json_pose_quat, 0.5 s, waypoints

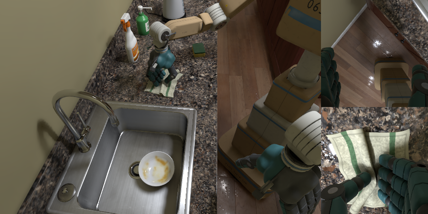R 537 -434 899, 1 -2 -100, 50 -87 2, 14, tips 0 -21 179, 43 19 183, 14 19 183, -14 19 183, -43 19 183. L 653 241 1037, 0 0 -100, 0 -100 0, 156, tips 0 97 180, 43 -93 183, 14 -93 183, -14 -93 183, -43 -93 183. Camera 974 258 1650, -32 -56 -77, -81 58 -8
{"right": {"position": [0.537, -0.434, 0.899], "rotation": [0.010, 0.966, 0.257, 0.000], "gripper": 0.014, "thumb": [0.000, -0.021, 0.179], "index": [0.043, 0.019, 0.183], "middle": [0.014, 0.019, 0.183], "ring": [-0.014, 0.019, 0.183], "little": [-0.043, 0.019, 0.183]}, "left": {"position": [0.653, 0.241, 1.037], "rotation": [0.001, -1.000, 0.000, 0.001], "gripper": 0.156, "thumb": [0.000, 0.097, 0.180], "index": [0.043, -0.093, 0.183], "middle": [0.014, -0.093, 0.183], "ring": [-0.014, -0.093, 0.183], "little": [-0.043, -0.093, 0.183]}}

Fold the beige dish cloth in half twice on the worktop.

{"right": {"position": [0.532, -0.428, 0.896], "rotation": [0.010, 0.973, 0.230, 0.001], "gripper": 0.000, "thumb": [0.000, -0.001, 0.171], "index": [0.043, 0.009, 0.180], "middle": [0.014, 0.009, 0.180], "ring": [-0.014, 0.009, 0.180], "little": [-0.043, 0.009, 0.180]}, "left": {"position": [0.653, 0.242, 1.037], "rotation": [0.000, -1.000, 0.000, 0.000]}}
